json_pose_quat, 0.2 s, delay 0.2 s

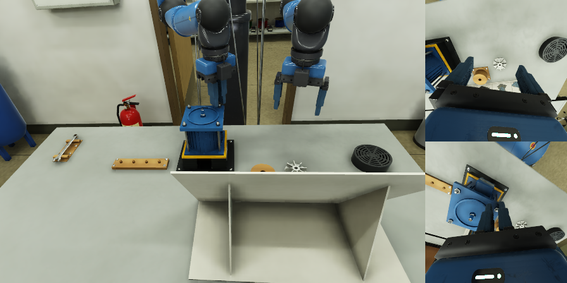R 419 -40 173, 0 0 -100, -60 80 0, 15. L 460 171 169, 0 0 -100, 34 94 0, 94. Camera 1042 -4 525, -78 -7 -63, -5 100 -6
{"right": {"position": [0.419, -0.040, 0.173], "rotation": [0.001, 0.319, -0.948, 0.000], "gripper": 0.015}, "left": {"position": [0.460, 0.171, 0.169], "rotation": [0.000, -0.171, -0.985, 0.000], "gripper": 0.094}}

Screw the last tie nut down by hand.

{"right": {"position": [0.419, -0.039, 0.165], "rotation": [0.001, 0.322, -0.947, 0.000]}, "left": {"position": [0.459, 0.171, 0.169]}}
